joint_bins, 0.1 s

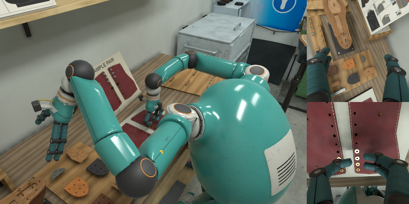R joints 119 14 -73 96 -89 91 0, 333 152 876, 0 0 -100, 31 -95 0, 24, tips 0 -21 129, 12 20 131, -12 20 130. L joints 117 146 -62 119 -94 104 -6, 244 625 1129, 20 54 -82, 98 -7 19, 126, tips 0 75 145, 12 -74 147, -12 -74 147. Torso joints 390. Base. Camera -338 676 1611, 64 -50 -58, -62 -79 0

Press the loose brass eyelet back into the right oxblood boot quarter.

127 128 127 128 127 127 128 48 128 128 128 128 128 128 128 128 128 128 128 128 128 128 128 128 255 128 128 128 128 128 128 128 128 128 128 128 128 128
